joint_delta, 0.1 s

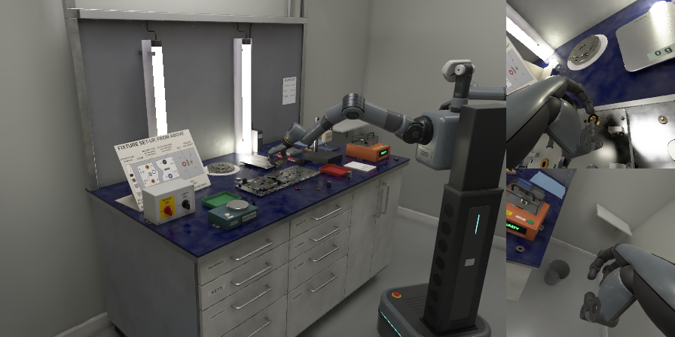R joints 68 114 -57 132 95 -53 33, 511 -318 252, 0 1 -100, 98 18 1, 10, tips 17 28 108, 26 65 109, 6 44 75, -13 40 67. L joints 5 117 -45 95 75 -32 78, 433 716 71, 1 -4 -100, -52 -85 3, 6, tips 17 -29 108, 25 -58 110, 6 -45 64, -14 -43 57. Torso joints 635. Base. Camera -1494 1313 733, 92 -23 -32, -24 -97 0

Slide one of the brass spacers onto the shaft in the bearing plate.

R500500500500500500500499t500500500i500500500m500500500r500500500 L507464510453504483468494t502490496i499510494m500500500r500500500 B500500500
